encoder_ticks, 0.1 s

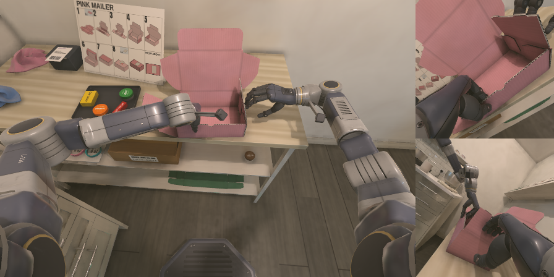R joints 36 59 -55 36 124 -91 -98, 576 -168 92, 5 66 -75, 6 74 67, 57, tips 15 10 125, 21 82 125, 4 83 126, -13 83 121, -28 86 109. L joints 27 69 -93 96 34 -75 70, 525 45 58, 0 0 -100, -100 7 0, 0, tips 16 -37 124, 21 -48 125, 4 -48 125, -12 -47 121, -27 -49 109. Torso joints 586. Base. Head 0 55. Camera 104 -1 596, 57 0 -82, 0 -100 0
2453,2716,1418,2452,3456,1015,931,57,15,10,125,21,82,125,4,83,126,-13,83,121,-28,86,109,2356,2837,993,3136,2440,1198,2847,0,16,-37,124,21,-48,125,4,-48,125,-12,-47,121,-27,-49,109,586,0,0,2048,2050,2678

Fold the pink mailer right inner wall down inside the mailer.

2448,2710,1386,2475,3457,1052,935,58,15,10,125,21,83,125,4,83,126,-13,83,121,-28,85,109,2356,2833,989,3131,2437,1202,2847,0,20,-70,107,19,-30,116,5,-40,121,-12,-44,120,-27,-48,109,584,0,0,2048,2050,2677
